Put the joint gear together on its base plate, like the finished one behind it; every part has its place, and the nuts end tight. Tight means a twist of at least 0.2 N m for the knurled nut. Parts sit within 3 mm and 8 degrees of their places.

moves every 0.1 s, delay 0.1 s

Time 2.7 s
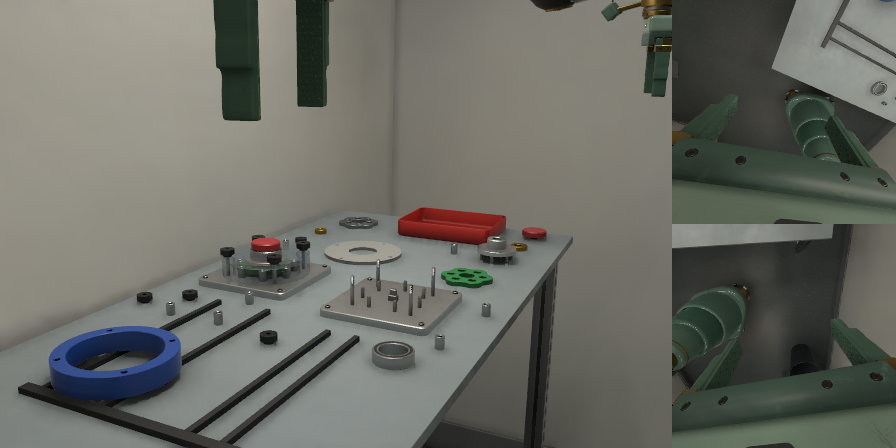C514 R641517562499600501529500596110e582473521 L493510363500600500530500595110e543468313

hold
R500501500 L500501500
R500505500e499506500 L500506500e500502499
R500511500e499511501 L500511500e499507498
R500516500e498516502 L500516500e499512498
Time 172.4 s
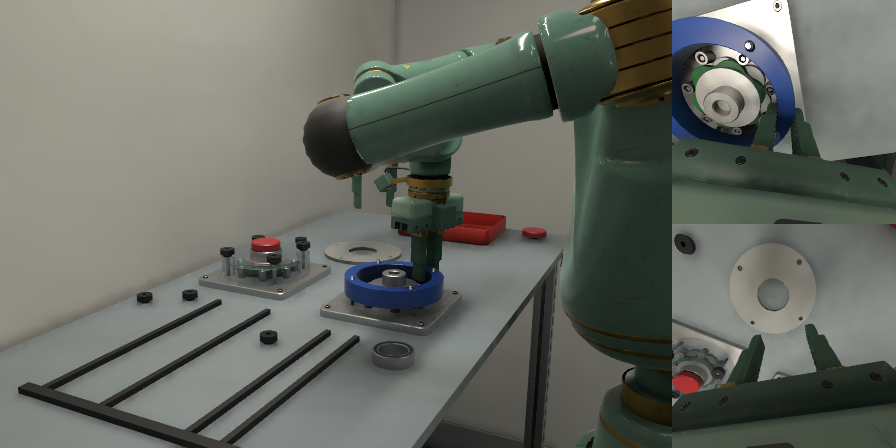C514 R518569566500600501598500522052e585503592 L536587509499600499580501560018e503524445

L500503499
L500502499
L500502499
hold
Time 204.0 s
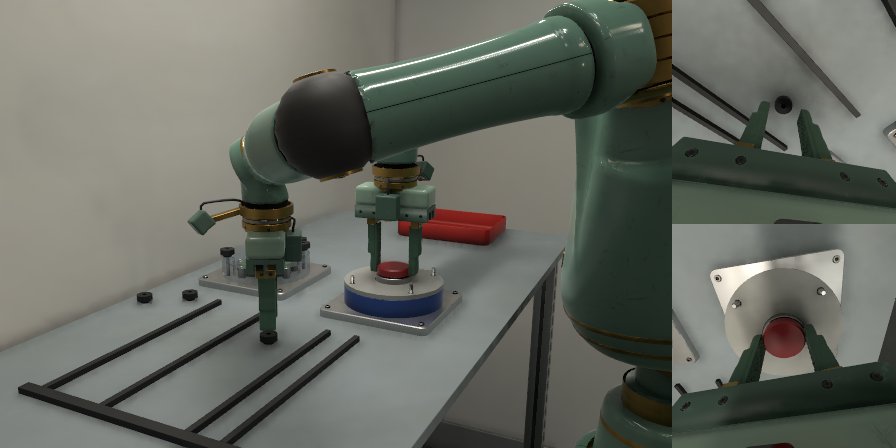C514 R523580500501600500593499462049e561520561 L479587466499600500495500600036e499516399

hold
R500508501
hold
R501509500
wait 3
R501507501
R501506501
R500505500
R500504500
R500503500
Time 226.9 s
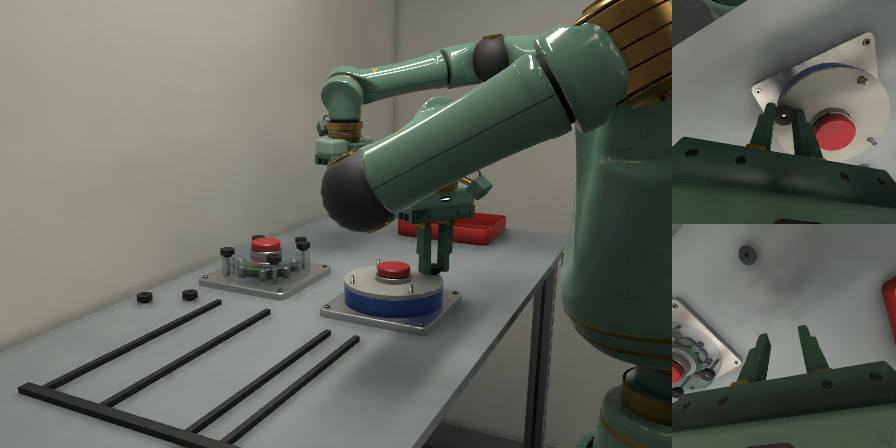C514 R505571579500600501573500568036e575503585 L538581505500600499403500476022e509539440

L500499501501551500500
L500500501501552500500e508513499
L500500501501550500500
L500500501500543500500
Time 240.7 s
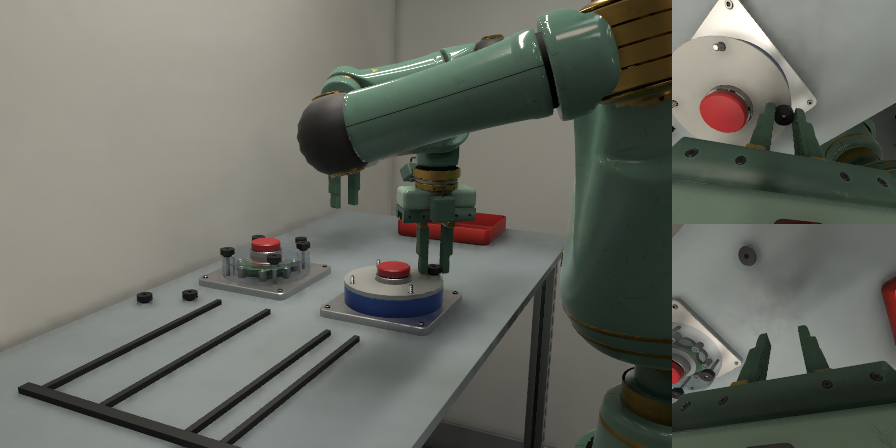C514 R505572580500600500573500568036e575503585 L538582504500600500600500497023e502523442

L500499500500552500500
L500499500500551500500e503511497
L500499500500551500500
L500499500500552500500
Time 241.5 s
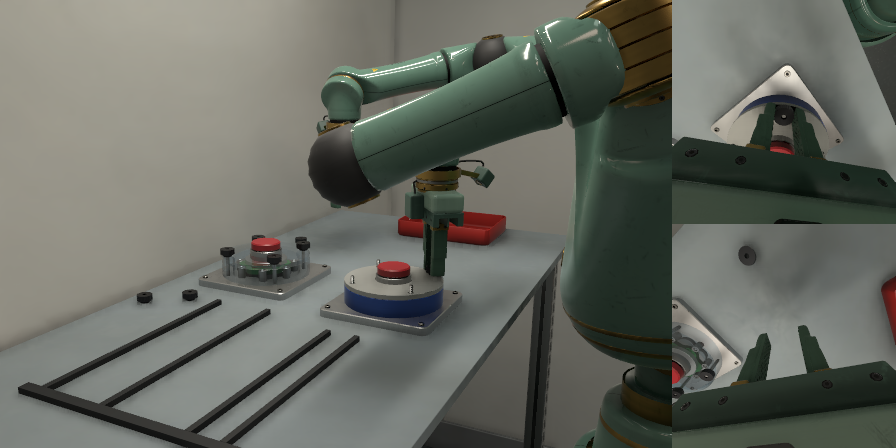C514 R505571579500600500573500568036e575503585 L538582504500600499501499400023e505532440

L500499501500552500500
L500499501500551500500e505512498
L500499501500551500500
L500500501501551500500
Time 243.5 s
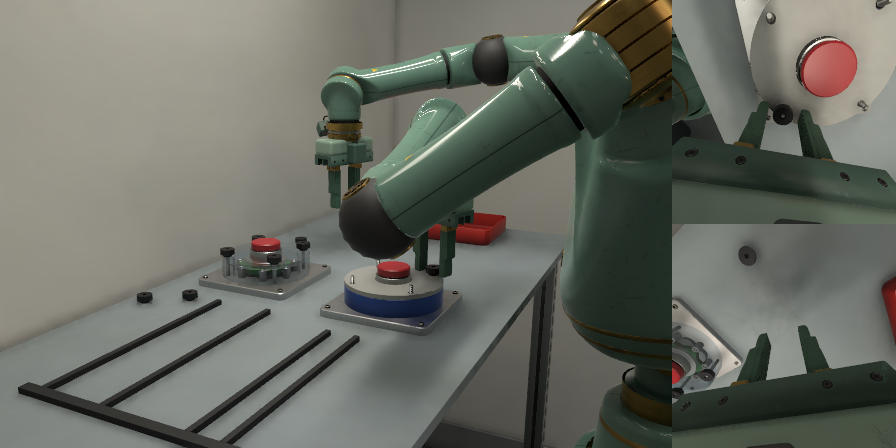C514 R505572579500600500573500568036e575503585 L538582505500600499432500573031e513545439

hold
hold
L500500500500493501500e501501500
L500499500500482501500
L501499500500469500500
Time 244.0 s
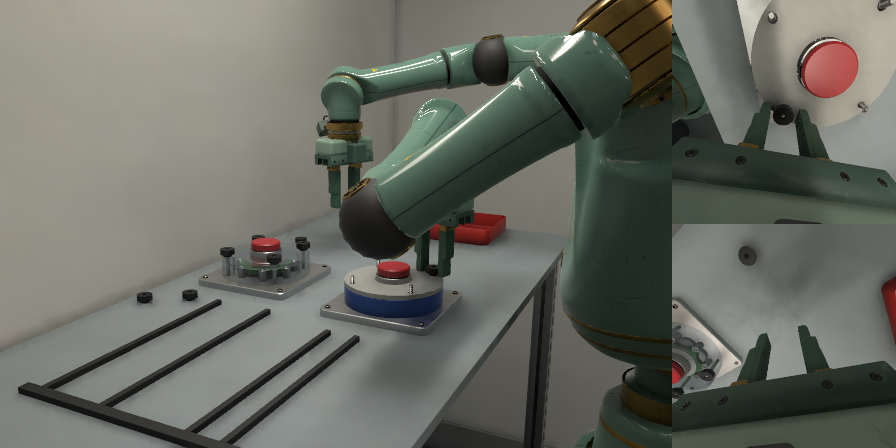C514 R505571579500600500573500568036e575503585 L538582505499600499427500568031e513545439

L500499500500457500500e493492500
L500500500501450500500
L500499500501448500500
L500499500500448500500
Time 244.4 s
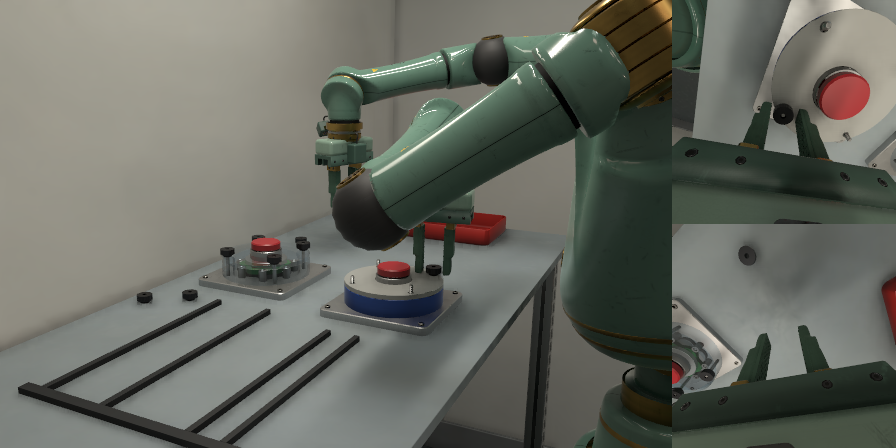C514 R505572579500600500573500568036e575503585 L538582505500600500401500510031e510541439

L501499499500449500500e494490501
L501500499500448500500
L501500499500449500500
L500499500500449500500e495490501
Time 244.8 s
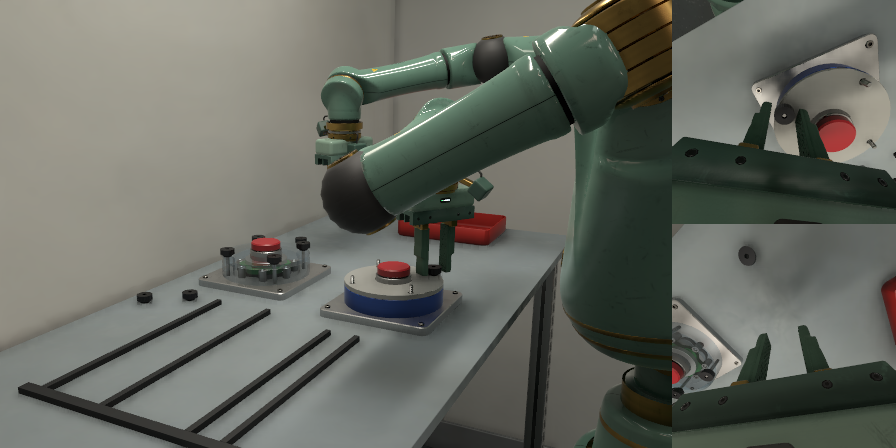C514 R505571579500600501573500568036e575503585 L538582505500600500421500438031e507536440

L500499500500449500500
L500500500500449500500
L501500500500449500500e496492502
L501499500500450500500
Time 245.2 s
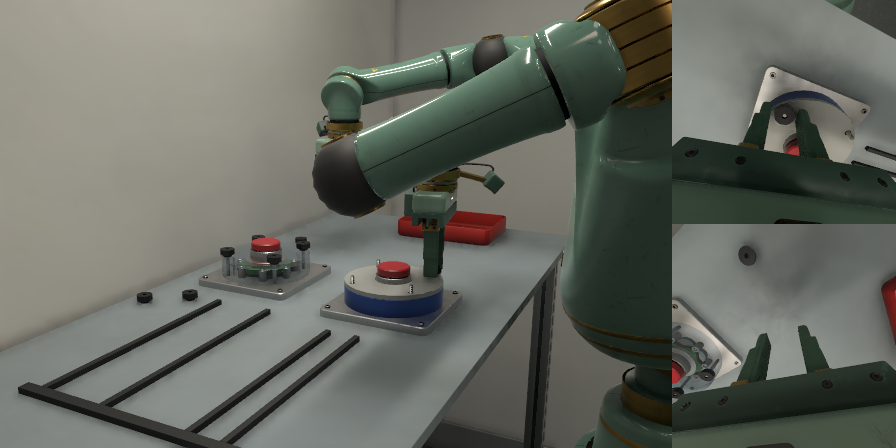C514 R505572579500600500573500568036e575503585 L538582505500600500485500401031e505532441

L501499499500449500500
L500499499500449500500e496491501
L500500500500449500500
L500499500500449500500
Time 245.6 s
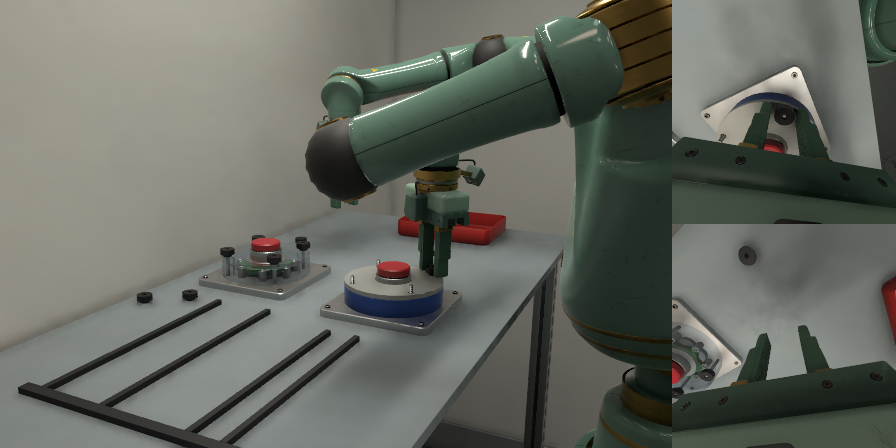C514 R505572579500600501573500568036e575503585 L538582504500600500558500418031e504528441

L500499500500449500500
L501499500500449500500e498493501
L501499500500449500500
L501500499500449500500
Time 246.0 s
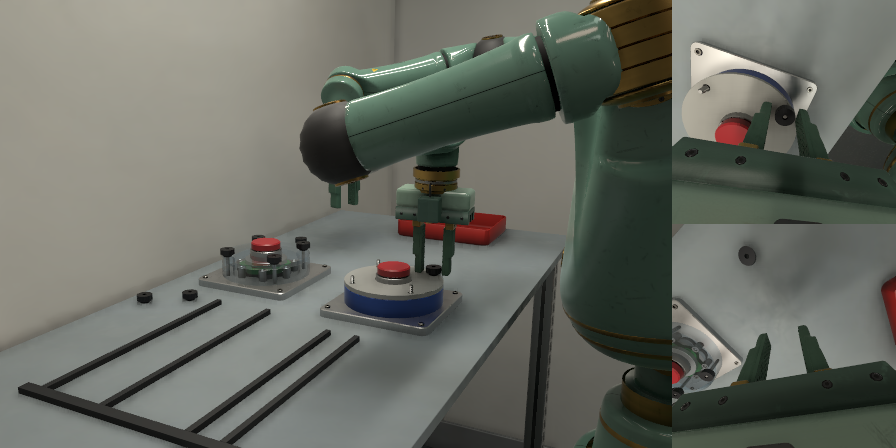C514 R505571579500600501573500568036e575503585 L538582504500600500598500481031e502524442

L500500499500449500500
L500499500500450500500e498492501
L500499500500450500500
L501500500501448500500
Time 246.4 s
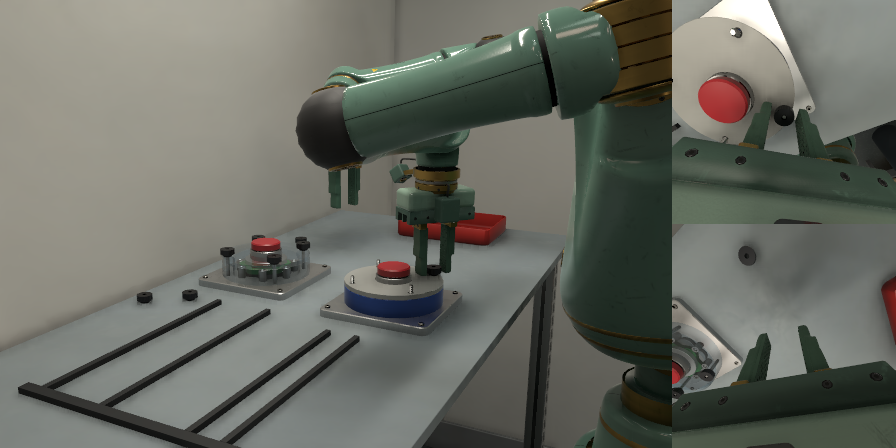C514 R505571579500600500573500568036e575503585 L538582504500600500584500554031e501519443

L501500500501448500500
L501499500500453500500e498493502
L500499499500462500500
L500500499500475500500
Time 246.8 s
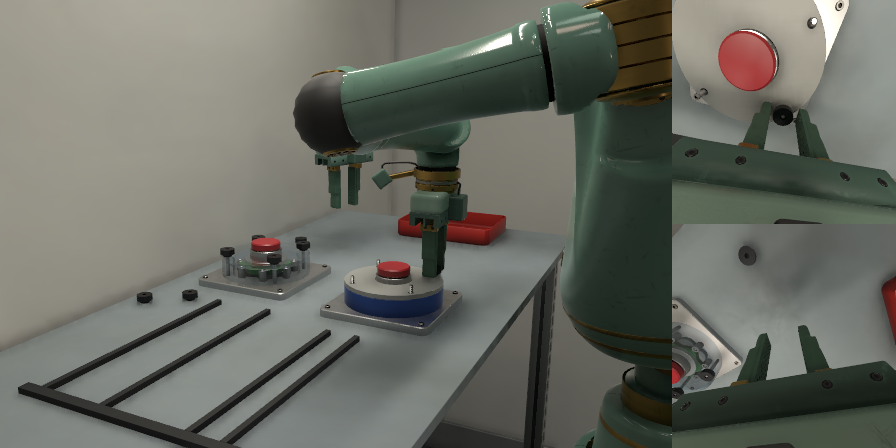C514 R505572579500600500573500568036e575503585 L539582505499600500528500596031e501516444

L500500499500489500500
hold
hold
L501499500500500500469
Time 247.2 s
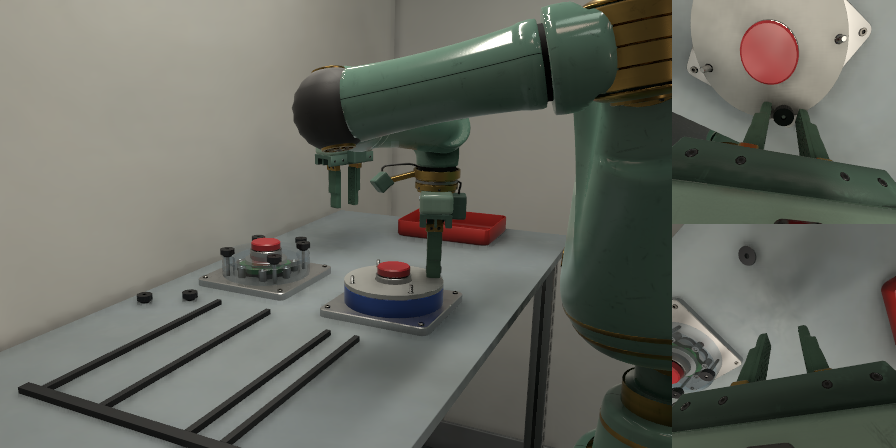C514 R505571579500600501573500568036e575503585 L539582505499600500512500599031e500515444

hold
hold
hold
L500499500500507500500
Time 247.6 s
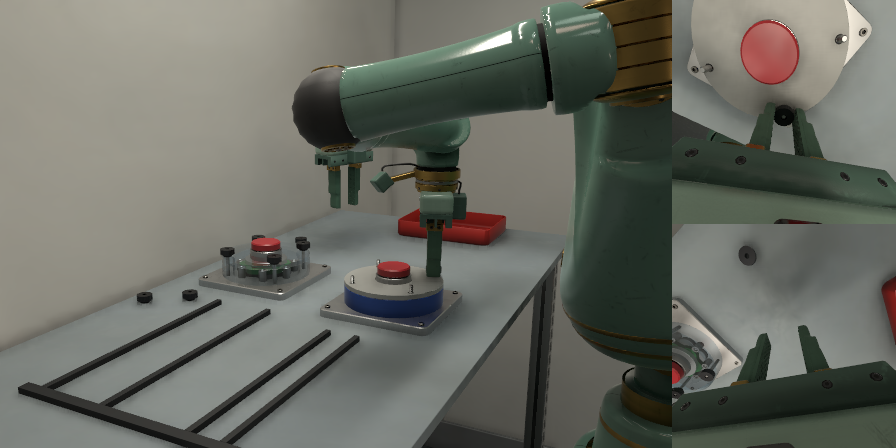C514 R505572579500600501573500568036e575503585 L539582505499600500512500599023e500515444

L501499500500519500500
L501499500500532500500
L501499500500543500500e502510497
L501499500500549500500
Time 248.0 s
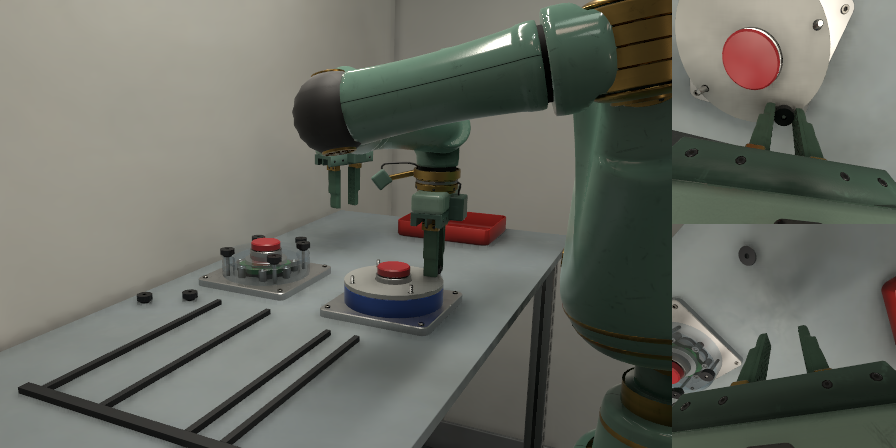C514 R505572579500600500573500568036e575503585 L539582504499600500553500585023e501518443

L501499500500550500500
L501499500500551500500
L501499500500552500500e502511497
L500499500500551500500
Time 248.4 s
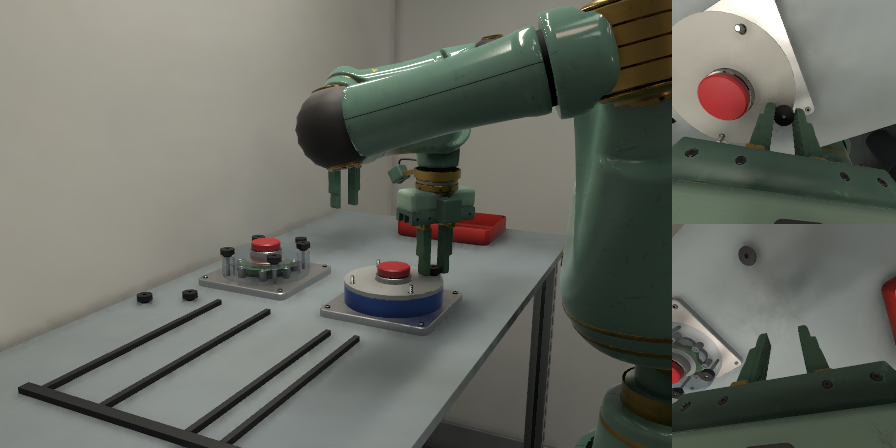C514 R505572579500600500573500568036e575503585 L538582504499600501597500525023e502522442

L500499499500551500500
L500499499499551500500e503510498
L500499499499552500500
L500499499500551500500
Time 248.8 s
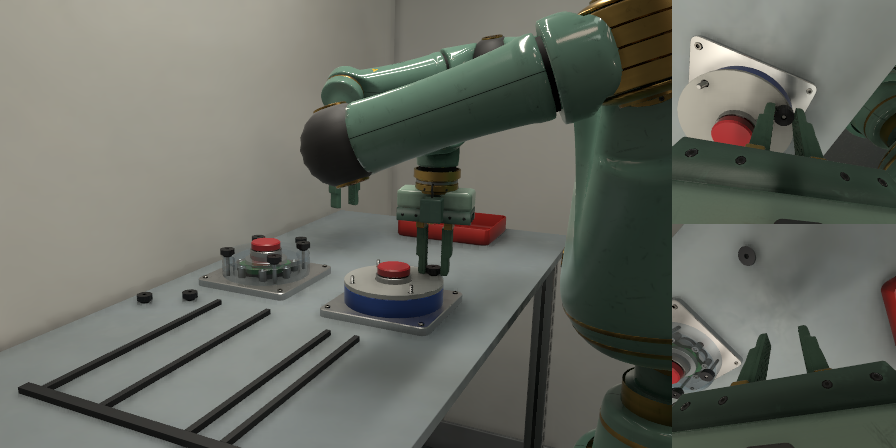C514 R505572580500600500573500568036e575503585 L538582504500600500587500451023e503526442

L500499500500552500500
L500499500500551500500e504510498
L500499500500551500500
L499499500500552500500
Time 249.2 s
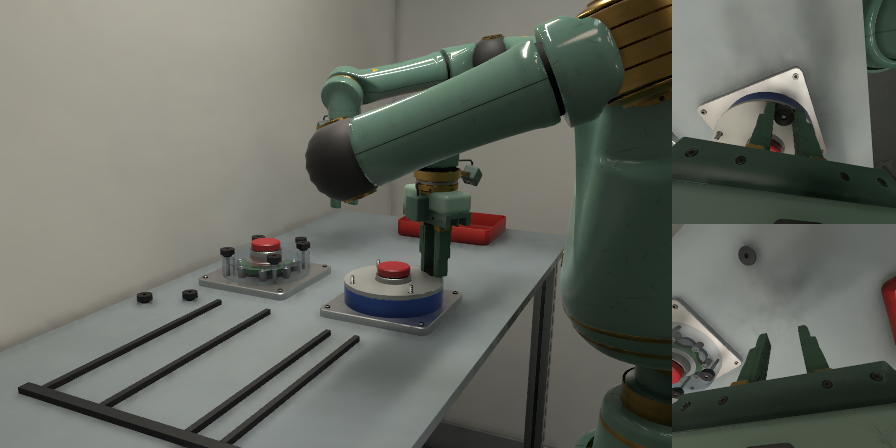C514 R505571579500600500573500568036e575503585 L538582504500600500529500404023e505530441

L499499499500552500500e504510498
L499499500500551500500
L500499500500551500500
L500499500501551500500e506511498
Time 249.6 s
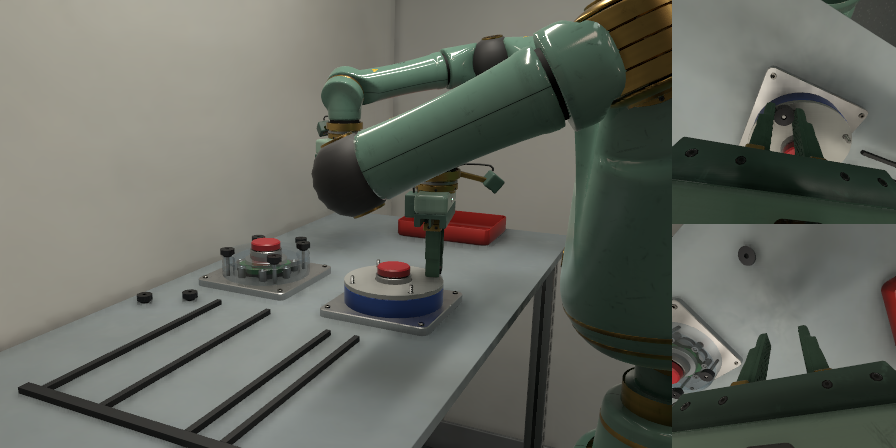C514 R505571579500600501573500568036e575503585 L538582505501600499455499411023e506534440

L499499500501551500500
L500499500500552500500
L501500500500552501500e506511500
L501500499500551500500
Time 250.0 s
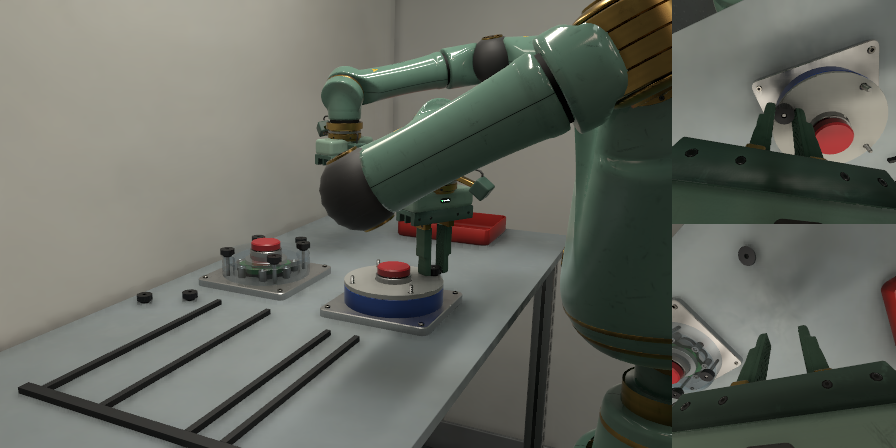C514 R505572579500600500573500568036e575503585 L538582505500600499406500466022e509538440

L501500499500552500500e508512498
L500500499500552500500
L500500499500552500500
L500500500500548500500e508512500
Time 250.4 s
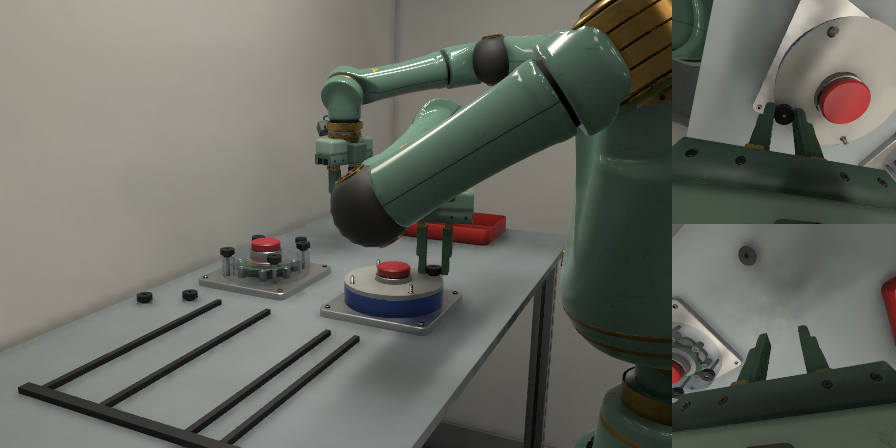C514 R505571579500600500573500568036e575503585 L538582505500600500409500541024e512543439

L500500500500539500500
L500500500500525500500
L500500500500512500500
hold
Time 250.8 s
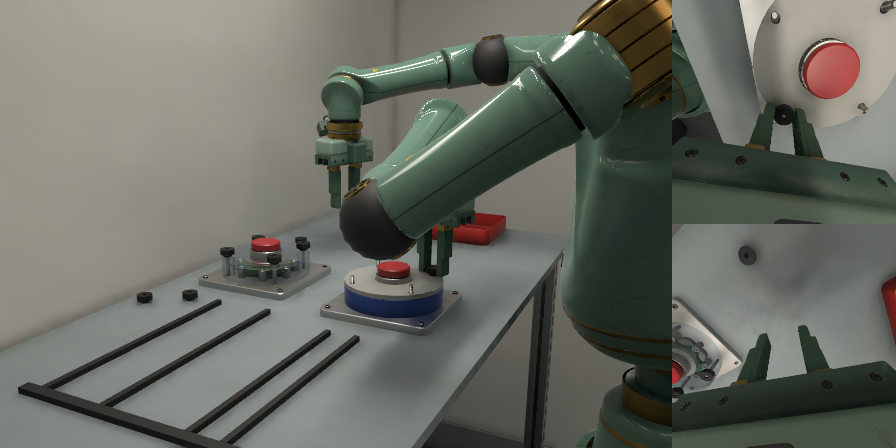C514 R505571579500600501573500568036e575503585 L538582505500600500431500573023e514546439

hold
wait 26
L500500500500502500500
L500500501500505500500
L500500501500508500500
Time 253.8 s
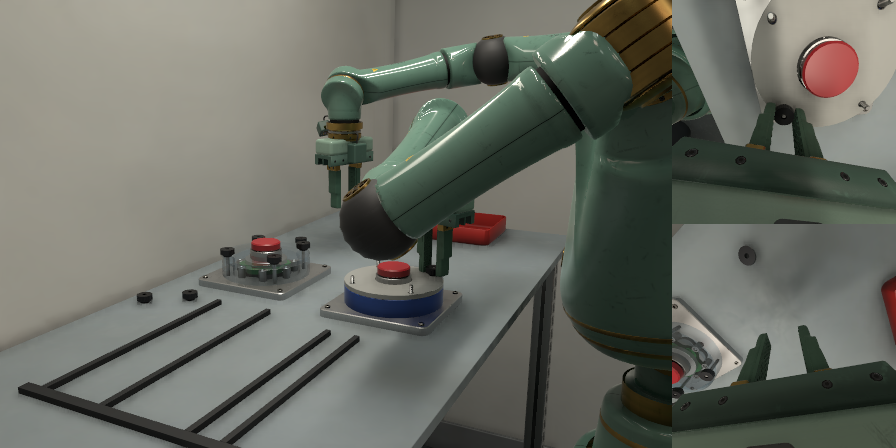C514 R505571579500600501573500568036e575503585 L539582505500600500433500574023e514546439

L500500501500510500500
L500500500500510501500
L499500500501510501500
L499500500501508500500
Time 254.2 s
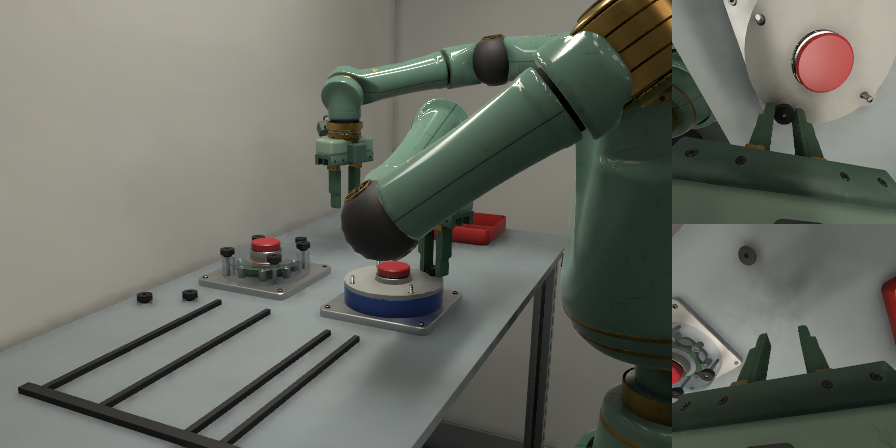C514 R505571579500600501573500568036e575503585 L539582505499600499443500582023e514546439

L499500501500506500500
L500500501500504500500
hold
hold
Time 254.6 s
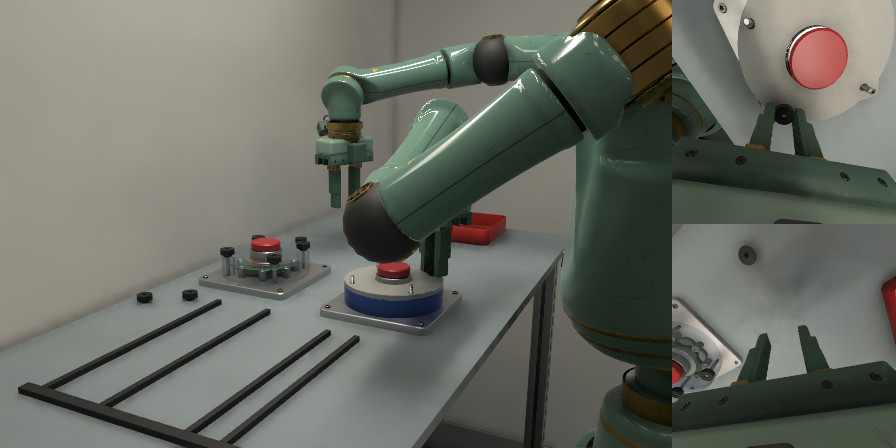C514 R505571579500600501573500568036e575503585 L539582505500600500450500587023e515547439

L499500500
L499501500
hold
L499502500
L499503500
L499504500
L499505500
L499506500
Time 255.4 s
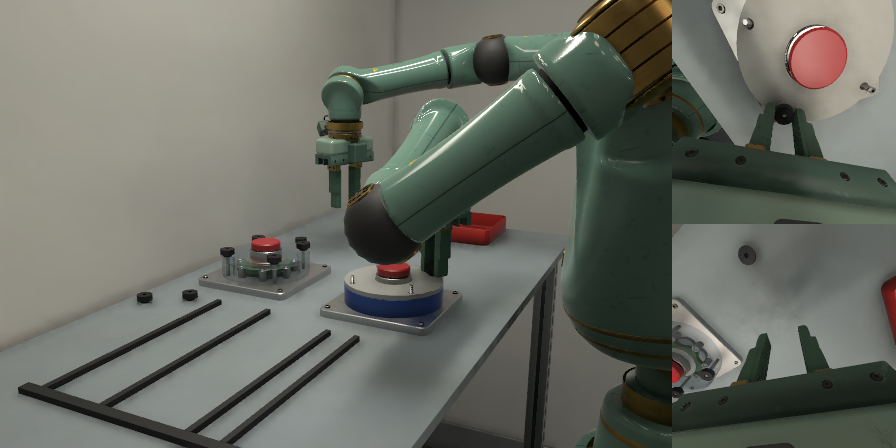C514 R505571579500600501573500568036e575503585 L539582505500600500451500587023e515547439

Le506507499
L499505500
hold
hold
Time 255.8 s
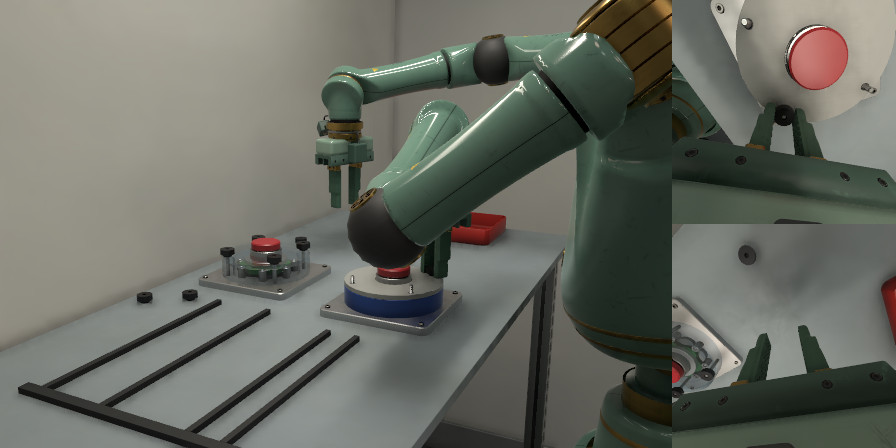C514 R505571579500600501573500568036e575503585 L539583505500600500451500587023e516548439

hold
L499502501
L499500501500499501515
L499500501500499501508
L499500500500500500500
L501499499
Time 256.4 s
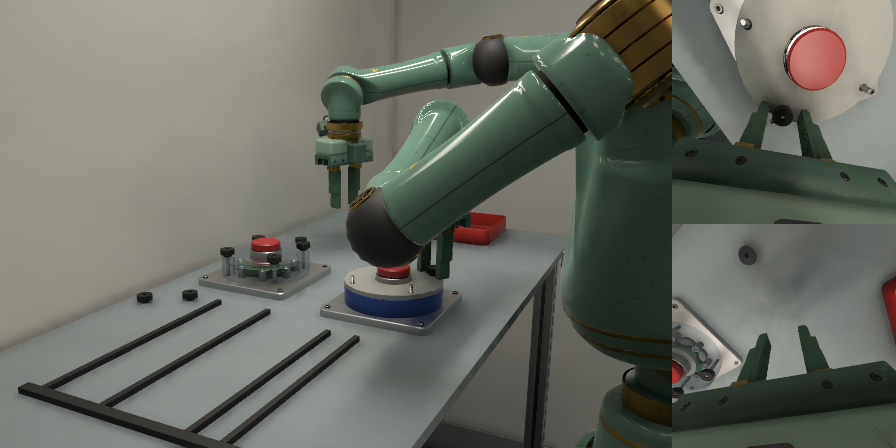C514 R505572579500600500573500568036e575503585 L538583505499600500450500587031e515548439

L501499499500498500500
L500499500500489500500
L500500500500478500500
L500500500500468500500
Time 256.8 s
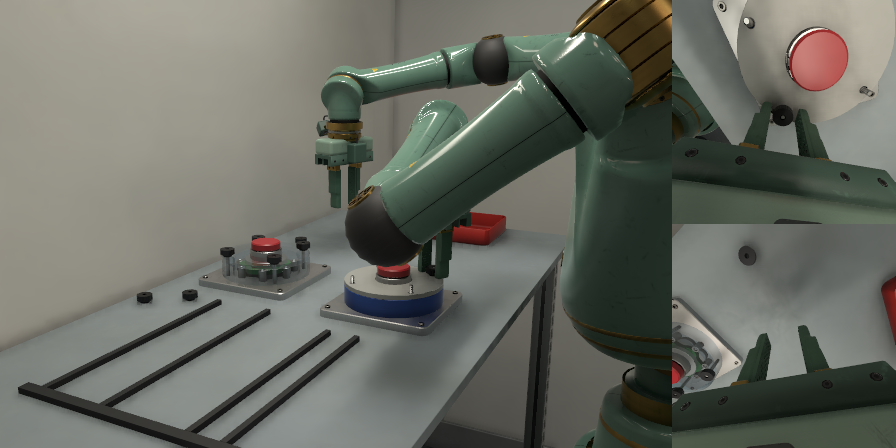C514 R505571579500600501573500568036e575503585 L538583505500600500441500581031e514546439

L500499500500460500500e494492501
L501499500500457500500
L501499500500456500500
L501499499500463500500e495493500
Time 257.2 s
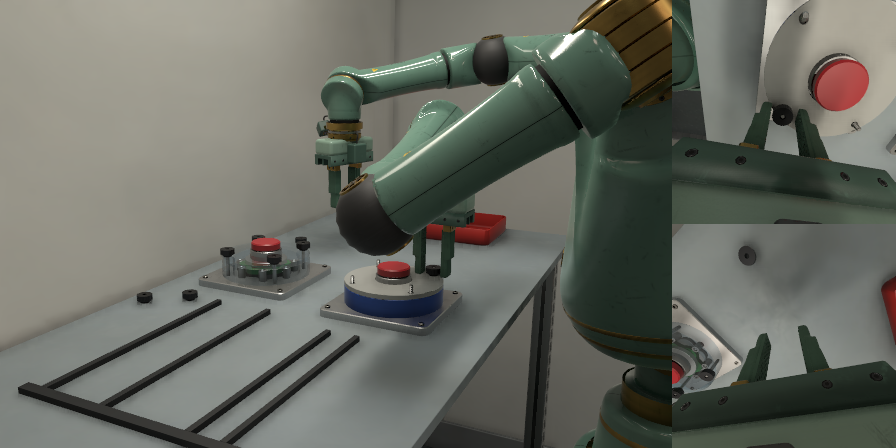C514 R505571579500600501573500568036e575503585 L538583505500600499406500534031e511542439

L501499499500472500500
L501499499500485500500
hold
hold
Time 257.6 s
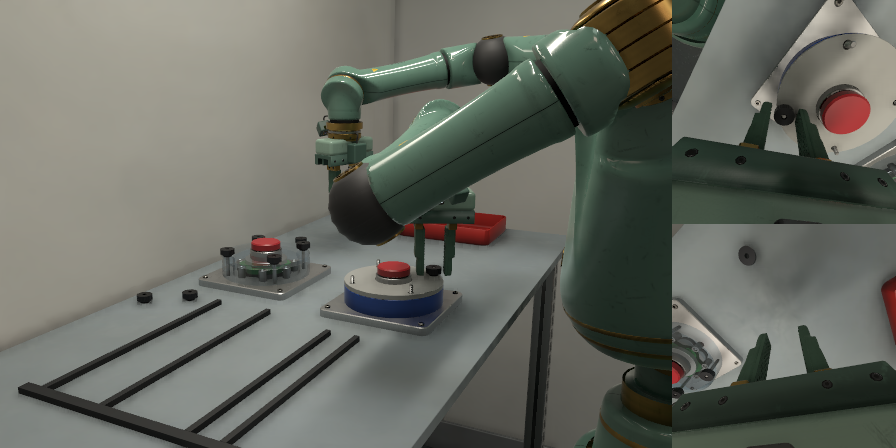C514 R505571579500600501573500568036e575503585 L538582505500600499400500500031e510541439

L500500500500500500469
hold
hold
hold
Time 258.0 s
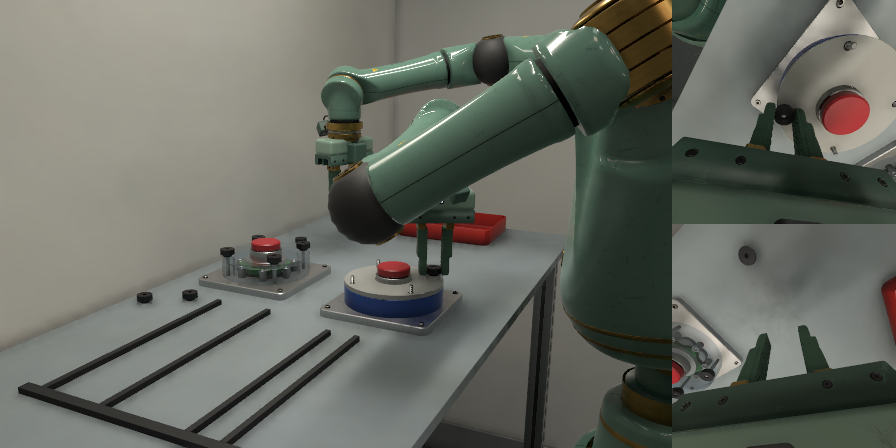C514 R505571579500600501573500568036e575503585 L538582505500600499400500500022e510541439

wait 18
L500500500500501501500
hold
hold
L500500500500501500500
hold
L500499499
